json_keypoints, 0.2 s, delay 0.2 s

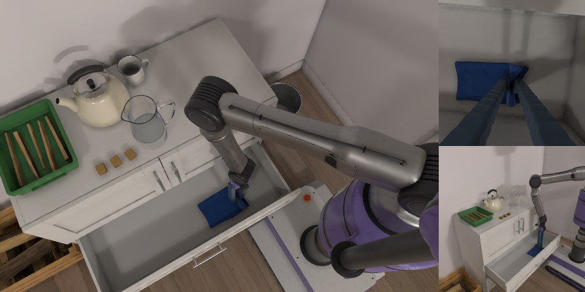R 399 244 345, 0 -1 -100, -4 -100 1, 8. Camera 94 528 2021, 32 -19 -93, -50 -87 1
{"arm": {"points": [398.7, 244.8, 465.1, 399.3, 258.1, 345.1, 398.3, 230.2, 345.2]}}

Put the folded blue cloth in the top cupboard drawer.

{"arm": {"points": [399.1, 244.8, 458.5, 399.6, 256.2, 338.5, 398.7, 231.8, 338.6]}}
